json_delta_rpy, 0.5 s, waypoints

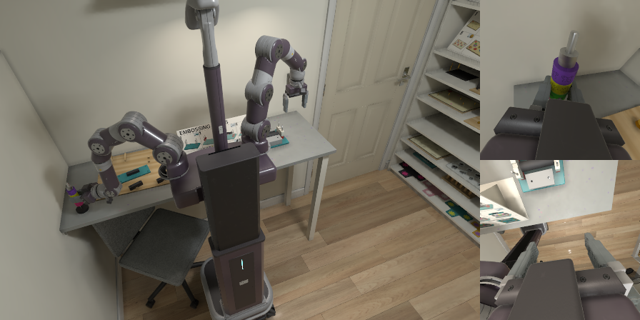R 230 -470 330, 0 0 -100, 0 -100 0, 94. L 276 668 95, 39 88 -28, 91 -41 1, 35. Base. Camera -910 196 1094, 73 -23 -65, -34 -94 -5

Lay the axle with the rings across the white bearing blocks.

{"right": {"position": {"x": 0.1, "y": -0.2, "z": -0.1}}, "left": {"position": {"x": -0.2, "y": 0.0, "z": 3.1}, "rotation": {"roll": 0.1, "pitch": 0.4, "yaw": 0.0}, "grip": 0.26}, "base": {"forward": 0.2, "left": 0.5, "turn_left": 0.0}}
